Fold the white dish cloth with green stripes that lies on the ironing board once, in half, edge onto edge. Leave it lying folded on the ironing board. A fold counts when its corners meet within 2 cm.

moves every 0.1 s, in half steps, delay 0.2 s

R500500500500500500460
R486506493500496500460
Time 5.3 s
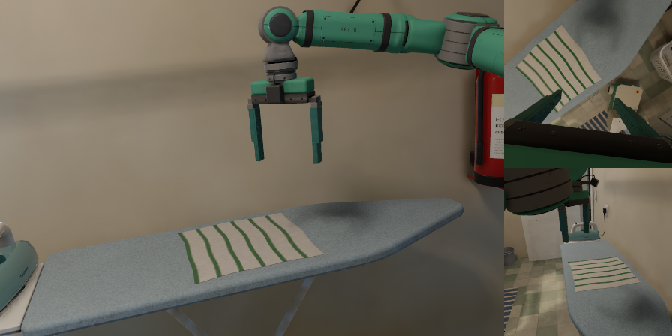C515 R514563495500600500587500450128e609508494

R463516485500488500460
R440530477500480500500
R428538471500474500460
R422544469500472500462
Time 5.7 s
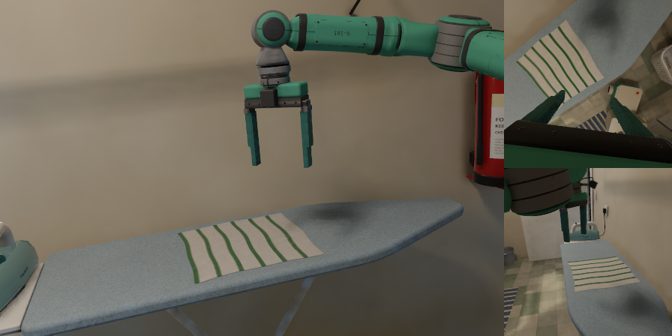C515 R506567492501600500591499458088e602510493

R423548467499472502500
R422552469501472503500
R424554469501472503500
R426558470502472501500
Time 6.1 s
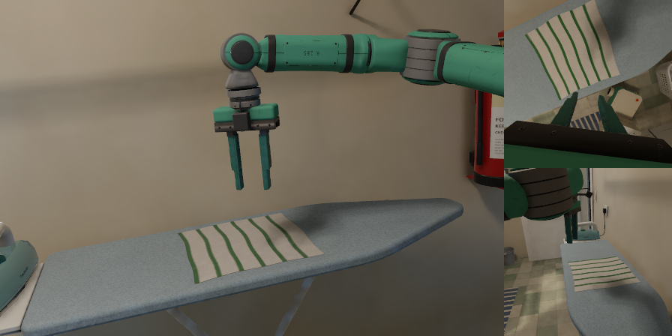C515 R492575486501600499597499475050e589514491

R429558471502472501500
R431564472499470502500
R435566473499472502500
R443570476501474503500
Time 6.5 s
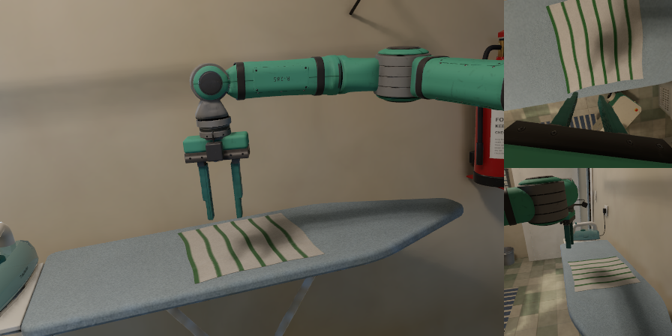C515 R474590478501600500600499500050e570523484

R450568481501474503500
R462560487501482503500
R474546489502490501500
R486530493
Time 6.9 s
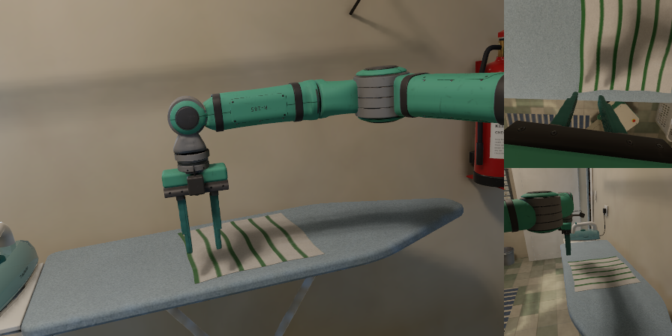C515 R464603474500600500599500517050e561529479

R494516498
hold
R500500500
R498500495
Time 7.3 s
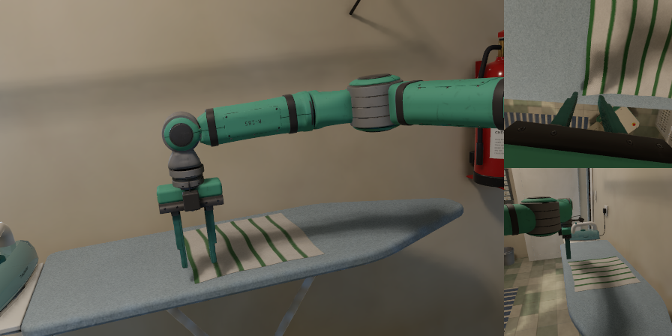C515 R461609474500600500598500519050e558533477

hold
hold
R500498500
R501502503500502500475
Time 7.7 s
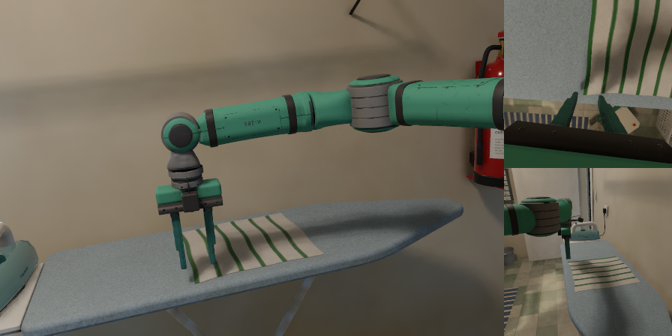C515 R461609472500600500598500519050e557533476

R500516500
R497528497500502500500
R495528496
R496522499500502500500
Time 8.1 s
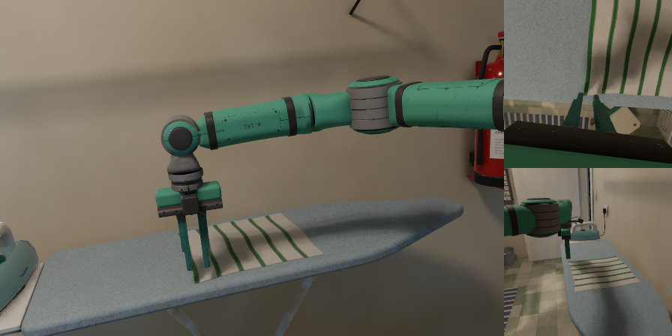C515 R460612472500600500598500518025e557535476

R499512497
hold
hold
hold
